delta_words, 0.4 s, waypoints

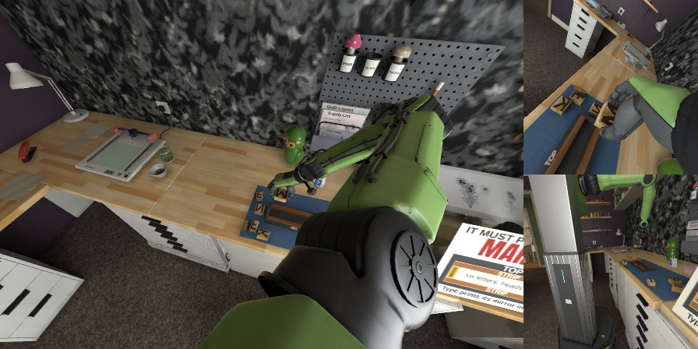R 80 660 442, 0 100 0, -96 0 28, 45, tips 15 17 124, 24 77 125, 7 77 125, -10 43 56. Base. Head -48 50. Camera 1596, 0 77 64, 100 0 0

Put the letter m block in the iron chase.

R right 1 down 27 near 1 tipaway 0 close 15t501515498i498493499m500492498r500500500 B500500500
